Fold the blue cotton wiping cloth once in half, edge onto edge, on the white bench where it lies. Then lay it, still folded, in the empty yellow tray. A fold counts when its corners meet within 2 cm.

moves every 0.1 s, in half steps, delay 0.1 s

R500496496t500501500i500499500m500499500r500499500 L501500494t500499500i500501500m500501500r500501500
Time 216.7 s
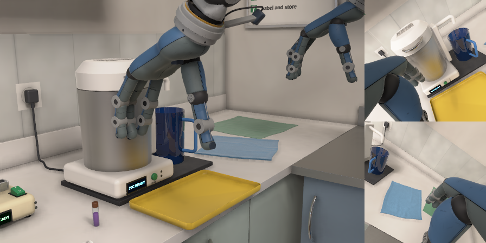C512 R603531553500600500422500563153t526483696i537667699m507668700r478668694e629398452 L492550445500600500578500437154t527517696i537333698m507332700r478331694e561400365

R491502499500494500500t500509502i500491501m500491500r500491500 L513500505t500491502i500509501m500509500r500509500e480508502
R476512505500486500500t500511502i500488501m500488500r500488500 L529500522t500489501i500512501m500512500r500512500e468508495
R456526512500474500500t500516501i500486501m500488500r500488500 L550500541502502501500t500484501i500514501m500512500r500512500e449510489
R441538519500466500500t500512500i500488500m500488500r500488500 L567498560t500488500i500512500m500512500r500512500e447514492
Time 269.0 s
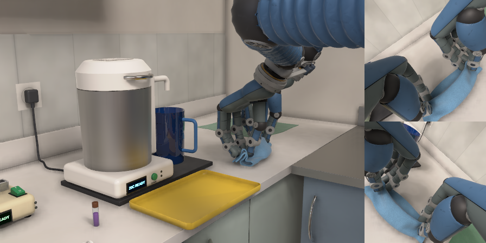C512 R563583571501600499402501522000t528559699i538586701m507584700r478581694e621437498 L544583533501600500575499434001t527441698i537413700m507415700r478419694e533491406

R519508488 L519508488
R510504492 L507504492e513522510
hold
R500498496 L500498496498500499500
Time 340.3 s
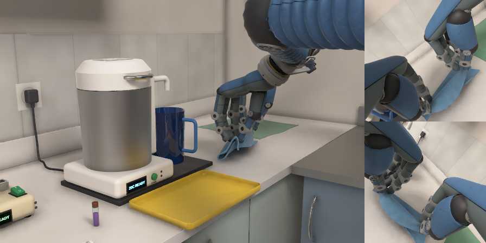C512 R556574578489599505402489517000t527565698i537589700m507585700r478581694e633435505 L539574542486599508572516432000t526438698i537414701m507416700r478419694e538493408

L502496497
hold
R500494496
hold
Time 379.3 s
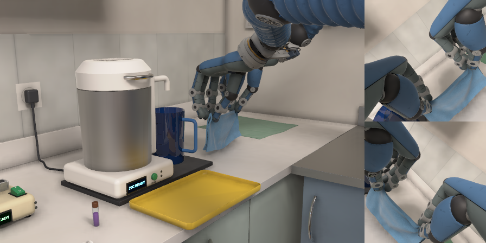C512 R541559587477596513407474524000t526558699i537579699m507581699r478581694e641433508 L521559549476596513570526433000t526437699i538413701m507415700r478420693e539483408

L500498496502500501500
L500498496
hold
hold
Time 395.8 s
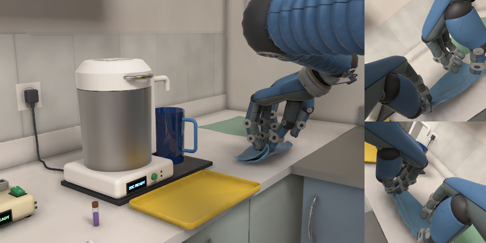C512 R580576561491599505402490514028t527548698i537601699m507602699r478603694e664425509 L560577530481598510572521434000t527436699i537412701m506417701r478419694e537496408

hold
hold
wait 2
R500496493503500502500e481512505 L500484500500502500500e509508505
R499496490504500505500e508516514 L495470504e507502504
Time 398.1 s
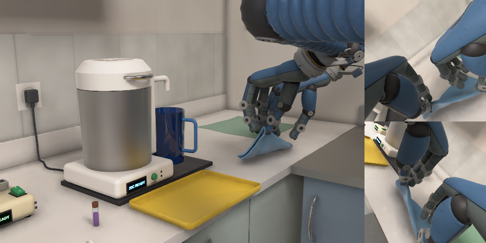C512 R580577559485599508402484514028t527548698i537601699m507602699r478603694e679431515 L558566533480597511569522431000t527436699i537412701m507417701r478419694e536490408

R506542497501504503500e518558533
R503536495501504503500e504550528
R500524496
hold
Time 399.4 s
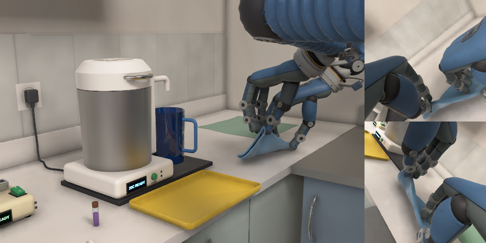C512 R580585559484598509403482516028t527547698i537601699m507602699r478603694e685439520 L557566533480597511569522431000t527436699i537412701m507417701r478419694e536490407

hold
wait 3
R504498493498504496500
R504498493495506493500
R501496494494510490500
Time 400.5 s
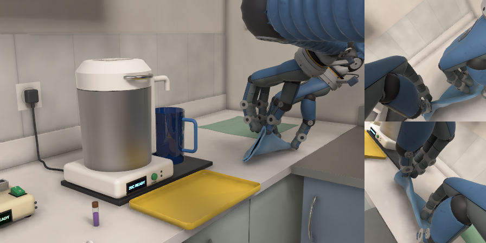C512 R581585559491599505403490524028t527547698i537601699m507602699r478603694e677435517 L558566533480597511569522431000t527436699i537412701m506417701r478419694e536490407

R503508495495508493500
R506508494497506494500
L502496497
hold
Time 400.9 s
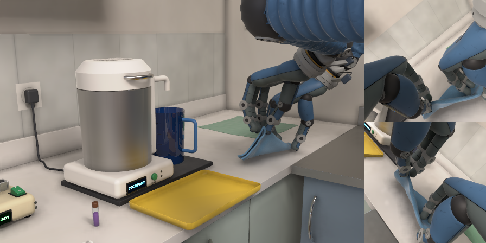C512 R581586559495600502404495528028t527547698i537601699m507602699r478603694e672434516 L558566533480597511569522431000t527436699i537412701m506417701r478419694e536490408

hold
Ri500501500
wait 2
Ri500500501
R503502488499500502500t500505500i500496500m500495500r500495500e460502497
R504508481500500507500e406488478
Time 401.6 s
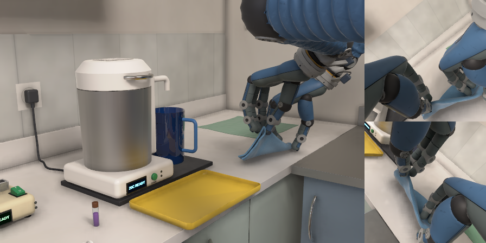C512 R581586559496600502404495528028t527548698i537602700m507602699r478603694e671433516 L558566533480597511569522431000t527436699i537412701m507417701r478419694e536490407

R504504489506500510500i500494500m500495500r500495500e359480460
R503500499508502510500t499504500i500495500m500495500r500495500e370486461
R498498503t499504500i500495500m500495500r500495500
R497500505t499504500i500494500m500495500r500495500
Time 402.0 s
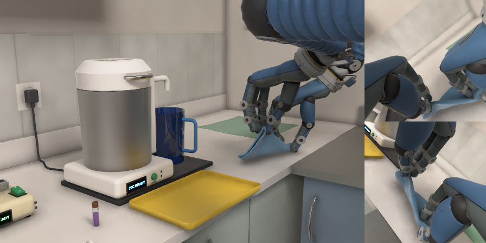C512 R581587558490599504405489528017t527553698i537596700m507596699r478597694e656429510 L558566533480597511569522431000t527436699i537412701m506417701r478419694e536490408

R496500502t500504500i500495500m500495500r500494500
R496498502t500504500i500495500m500495500r500495500
R495498501t500505500i500494500m500495500r500494500
R495498501t500505500i500494500m500495500r500494500
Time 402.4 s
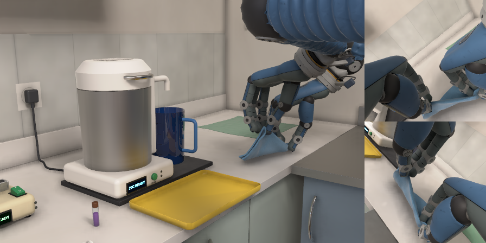C512 R580587559490599505405489528006t526557698i537590700m507590700r478590694e652429509 L558566533480597511569522431000t527436699i537412701m506417701r478419694e536490408

R496500500t500506500i500494500m500495500r500494500
R497500498t500504499i500493499m500495500r500494500
R499500497t500502499i500498499m500495500
Rt501513496i500492497m500497498
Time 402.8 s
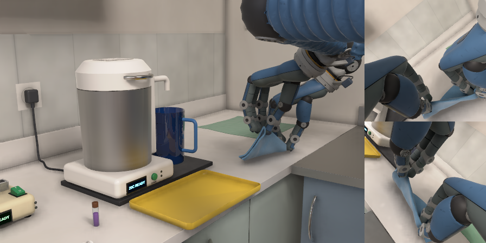C512 R579586560490599505405489529001t527557699i537585701m507584700r478582694e651429509 L558566533480597511569522431000t527436699i537412701m506417701r478419694e536490408

Rt502523493i499488495m500496497
Rt502530490i499483494m500495496
hold
hold
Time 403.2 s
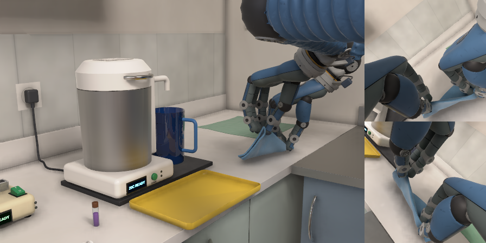C512 R579587560490599505405489529000t527560699i537585701m507582698r478580694e651429509 L558566533480597511569522431000t527436699i537412701m506417701r478419694e536490408

hold
R499484502502498501500 L500494496
R498466508503498502500 L500492496
R495442516504496505500 L500488496
R495426520505496507500 L500484496
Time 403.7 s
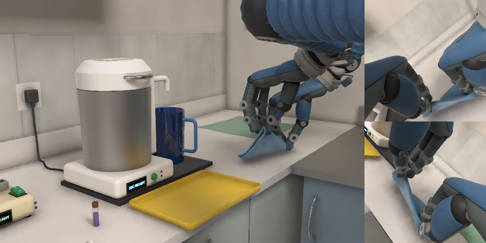C512 R579585561490599506405488528000t527560699i537585701m507582698r478580694e652428509 L558566533480597511569522431000t527436699i537412701m507417701r478419694e536490408

R492412521506496510500 L500478496
R493406519506496510500 L499472497
R494406515507498508500e510470478 L499466497
R494410510505498507500 L498464496
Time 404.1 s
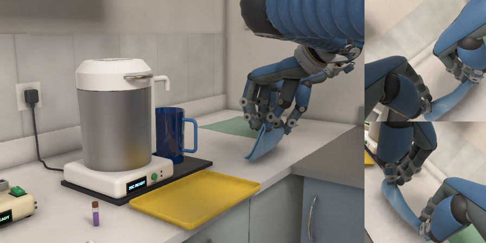C512 R578572565484598508405483525000t527560699i537586701m507582698r478580694e658422506 L558563533480597511569522431000t527436699i537412701m507417701r478419694e536488407

R494422506 L498466496
R495438501502500504500 L498470496e509500505
R499460502
hold
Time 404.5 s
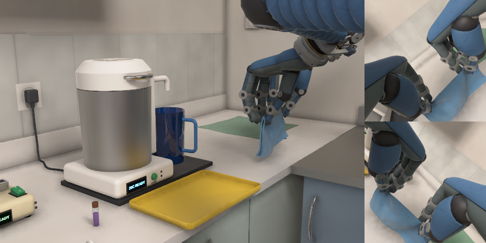C512 R576558567481598511405479524000t527560699i537586701m507582698r478580694e661415500 L557557533480597511569522431000t527436699i537412701m506417701r478419694e536485407

R501492498 L502494497
L502496497
hold
hold
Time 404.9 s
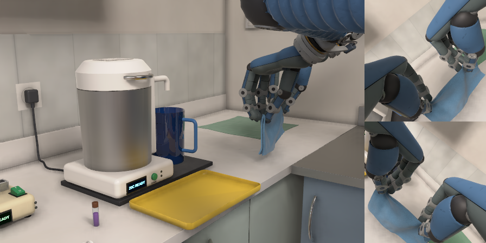C512 R576557568481597511405478524000t527560699i537586701m507582698r478580694e662415500 L557557533480597511569522431000t527436699i537412701m507417701r478419694e536485407

hold
hold
R499496495
hold
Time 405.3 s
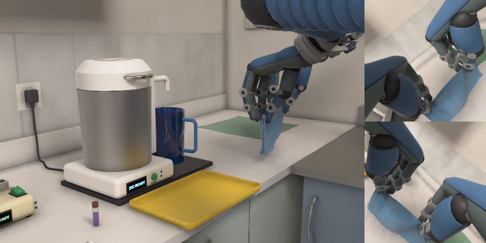C512 R576557567481597511405478524000t527560699i537586701m507582698r478580694e662414500 L557557533480597511569522431000t527436699i537412701m507417701r478419694e536485407

hold
hold
hold
hold
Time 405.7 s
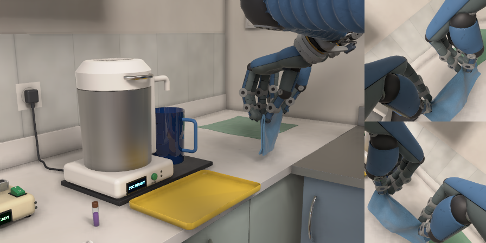C512 R576557567481597511405478524000t527560699i537586701m507582698r478580694e661414500 L557557533480597511569522431000t527436699i537412701m506417701r478419694e536485407

hold
hold
hold
hold
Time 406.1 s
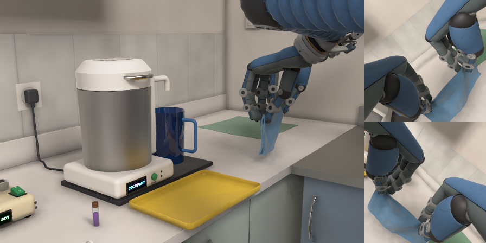C512 R576557567481597511405478524000t527560699i537586701m507582698r478580694e661414500 L557557533480597511569522431000t527436699i537412701m507417701r478419694e536485407

hold
hold
hold
hold
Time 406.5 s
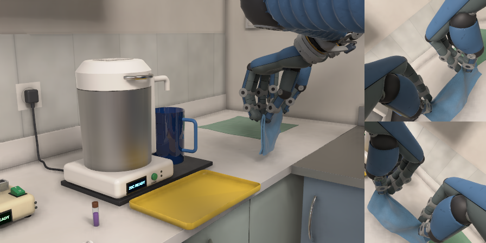C512 R576557567481597511405478524000t527560699i537586701m507582698r478580694e661414500 L557557533480597511569522431000t527436699i537412701m507417701r478419694e536485407

hold
Re516520521
Re540526530
Re558532539
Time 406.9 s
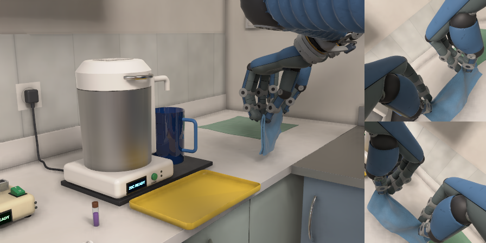C512 R576557567481598511405479524000t527560699i537586701m507582698r478580694e662415500 L557557533480597511569522431000t527436699i537412701m506417701r478419694e536485407

Re560534540
Re558536539
Re553538536
Re547538534
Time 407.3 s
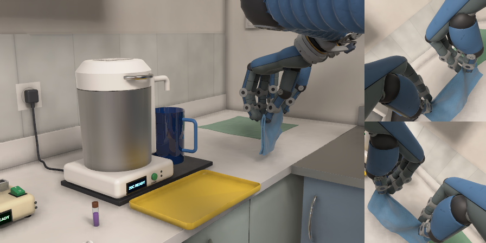C512 R576557567481598511405479524000t527560699i537586701m507582698r478580694e674418504 L557557533480597511569522431000t527436699i537412701m507417701r478419694e535485407

Re542538531
Re534536529
Re527534525
R500496496e524532523 L500496496
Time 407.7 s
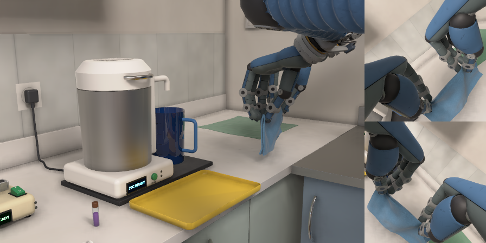C512 R576557567481598511405479524000t527560699i537586701m507582698r478580694e686424509 L557557533480597511569522431000t527436699i537412701m507417701r478419694e535485407

R489494480e533540526 L488494481
R478494459501502503500e548554533 L472492461502502501500
R460494433502504504500e569582545 L453490438502504504500
R446494413503506506500e575608553 L438490420502504504500
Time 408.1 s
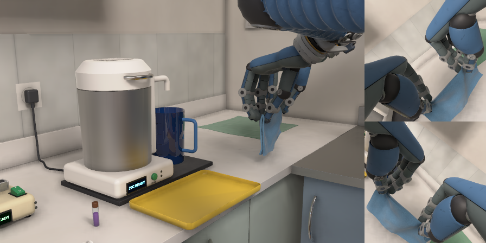C512 R575557565481598511405479525000t527560699i537586701m507582698r478580694e692428512 L556557531480597511569522431000t527436699i537412701m506417701r478419694e533485405

R438492399503506506500e568628558 L427490407502504504500
R433492392504508509500e539626555 L421490398501504503500
R431490388504508509500e508608549 L416490393501504503500
R428490386503506511500e474582540 L416490391500504504500
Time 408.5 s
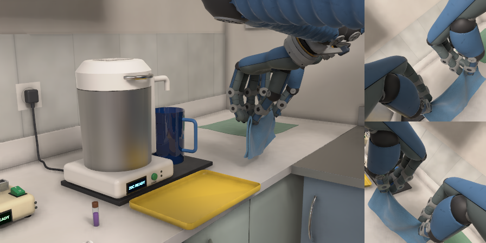C512 R563557548480597515407477529000t527560699i537586701m507582698r478580694e704449521 L543555515477596516566528430000t527436699i537412701m506417701r478419694e512482390

R426492385503506511500e448560534 L413492391500506504500
R423496386503506511500e423540529 L412494393500506504500
R420500386503506511500e405524523 L409496394500506504500
R418500387503504511500e390516517 L408498395499506506500
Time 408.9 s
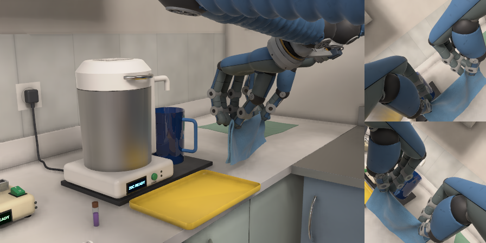C512 R553556533477596518410472533000t527561699i538586701m507582698r478580694e698455525 L530554500475595520562531428000t527436699i537412701m506417701r478419694e500480376

R418502387504504509500e376510511 L408498395499508506500
R418502387504504509500e365506502 L408498395500508507500
R417502389502506508500e355504494 L407500397501506505500
R413502391503506506500e349504486 L404500398501506505500t502473490
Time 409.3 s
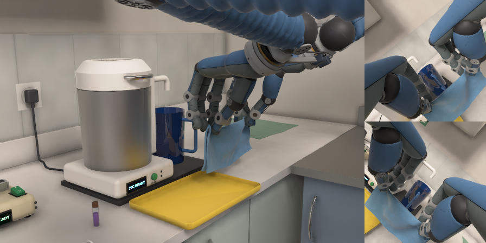C512 R539556515473594522413467536000t527561699i538586701m507582698r478580694e678456527 L515553484472593523558535426000t527436699i537412701m506417701r478419694e488479356

R410502396503504506500 L401502403
R404504402502502504500 L397502407499504502500
R406506411502502504500e358506461 L401504417500504500500
R411508423e371512459 L407508425
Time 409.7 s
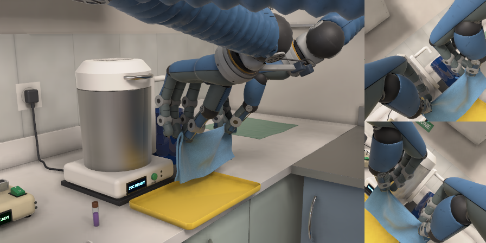C512 R523557499472593524415464539000t527561699i538586701m507582698r478580694e653455524 L498554468470592525554538425000t527436699i537412701m507417701r478419694e480479333

R428516442500502500500e396518465 L424516444
R442524464 L441524466497500498500
R465522484497500501500 L462522485
R483514497 L481512496
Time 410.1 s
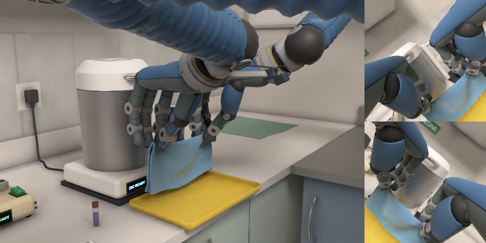C512 R508561487473593525416464540000t526561699i538586701m507582698r478580694e632457516 L483557458472593525553537423000t527436699i537412701m507417701r478419694e478481316

hold
hold
R504496500
L503498499
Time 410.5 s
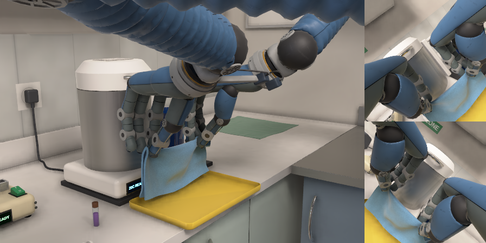C512 R507562487472593524416464540000t526561699i538586701m507582698r478580694e632458517 L481558458472593524553536423000t527436699i537412701m507417701r478419694e478481315

hold
hold
R503498502
R504498505 L503498502
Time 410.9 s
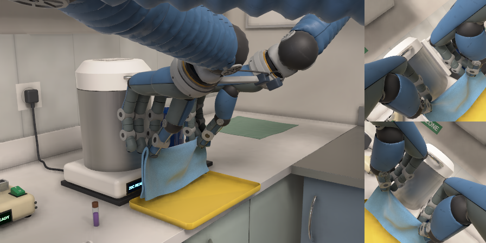C512 R507562487472593524416464540000t526561699i538586701m507582698r478580694e632458517 L481559458472593524553536423000t527436699i537412701m507417701r478419694e478481315

hold
L503498502
hold
R503496499
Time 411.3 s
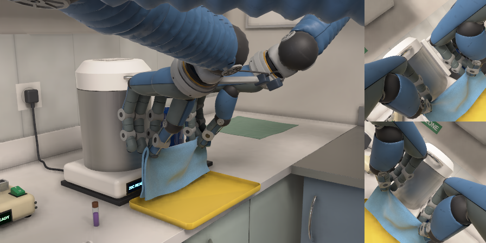C512 R507562488472593524416464540000t526561699i538586701m507582698r478580694e633458517 L481559458472593524553536423000t527436699i537412701m507417701r478419694e478481316

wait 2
R510504494 L511504493
R521516484 L522516483
R538528471 L539526469
R553530457e494526506 L553530457e494532490
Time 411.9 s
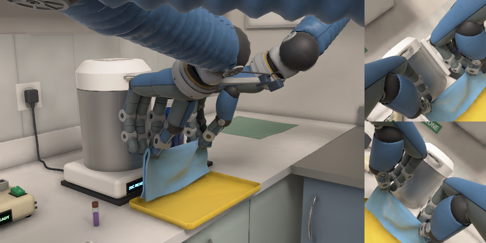C512 R508563487472593524416464540000t526561699i538586701m507582698r478580694e633458517 L483560457472593524553536423000t527436699i537412701m507417701r478419694e477482316

R561530450e493526505 L565532448
R563530447e493526508 L570534444500500500500
R560536449499498495500e489524503 L567538444497500498500
R555542453494498490500 L561548450492500493500
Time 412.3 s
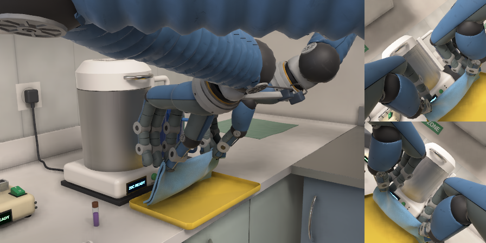C512 R518569479471592524416463540000t526561699i538586701m507582698r478580694e632463519 L493566448471592526553538424000t527436699i537412701m507417701r478419694e477488312

R544552463488500484500 L548560461487500486500
R532558477484500479500 L537572473482500480500
R519558488481500477500 L522572483478500478500
R507552495483500478500 L512566491480500479500
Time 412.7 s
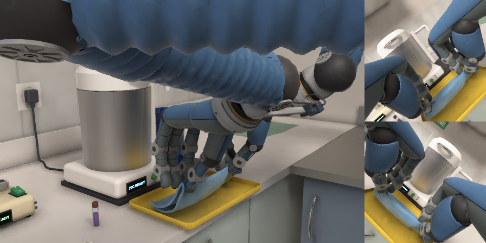C512 R525578473478596519414472542000t526561699i538586701m507582698r478580694e631465519 L501576441478596519556529422000t527436699i537412701m507417701r478419694e477491313

R504534498487500483500e496508500 L506544497486500485500
R504516498 L504522498
L504506498498500496500
L504498498
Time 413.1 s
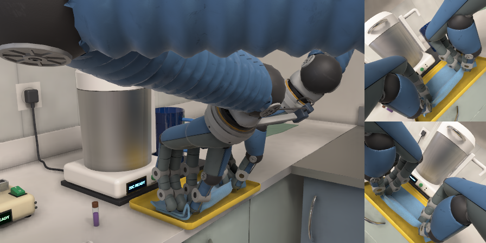C512 R526584472487599512411484543000t526561699i538586701m507582698r478580694e630466518 L502584441486598512558517420000t527436699i537412701m507417701r478419694e477491314

hold
hold
hold
hold
hold
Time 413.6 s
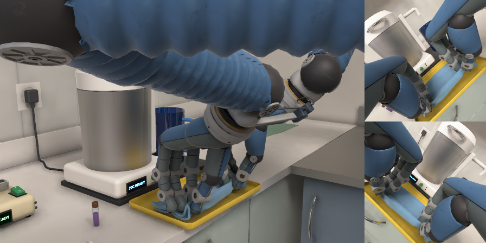C512 R526584472487598512411483543000t526561699i538586701m507582698r478580694e630466519 L502584440487598512558517420000t527436699i537412701m507417701r478419694e477491314

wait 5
R500478500504500505500 L499474502504500505500
R495458504507500511500 L494448506508500510500
R486432513512500516500 L481418517513500514500
R474418524513500517500e513474498 L468402527513500517500e500472496
R457412538514500515500e513474498 L452400542513500517500
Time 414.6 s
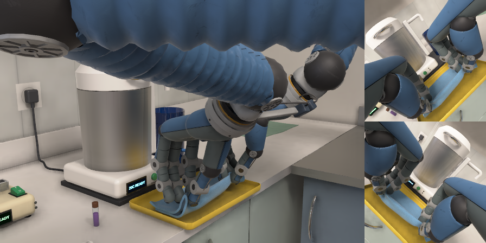C512 R524577474481597516413476542000t526561699i538586701m507582698r478580694e632462518 L500576442481597517557524421000t527436699i537412701m507417701r478419694e477487313

R445418547513500514500e509474496 L438406554512500516500
R434432554511500513500e503482495 L429424563511500513500
R432450557509500512500e496492495 L424446562509500512500
R439474553507500508500e489506496 L434470554508500510500
